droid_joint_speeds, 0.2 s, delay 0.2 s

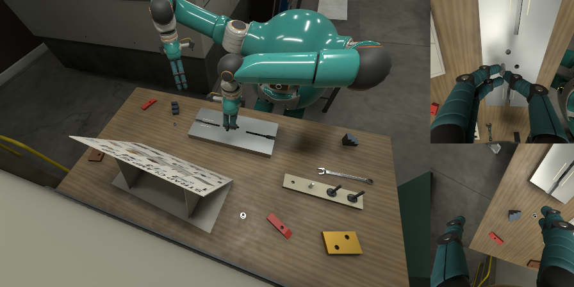R joints 120 114 -63 124 120 -105 3, 340 -368 160, 0 0 -100, 76 65 0, 126, tips 0 -75 146, 12 74 147, -12 74 147. L joints 144 32 -92 87 -60 82 -90, 441 -80 100, 0 0 -100, -99 -15 0, 0, tips 0 9 145, 12 -10 147, -12 -4 145. Torso joints 380. Base. Camera 835 120 660, -43 -33 -84, -48 88 -9

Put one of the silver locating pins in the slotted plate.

[0.00, 0.01, 0.00, 0.00, 0.00, 0.00, 0.00, 0.00, 0.000, 0.000, 0.000, 0.000, 0.000, 0.000, 0.000, 0.000, 0.000, -0.06, -0.04, -0.03, 0.03, -0.06, -0.07, 0.04, 1.00, 0.000, 0.000, 0.000, 0.000, 0.000, 0.000, 0.000, 0.000, 0.000, 0.000, 0.000, 0.000, 0.00]
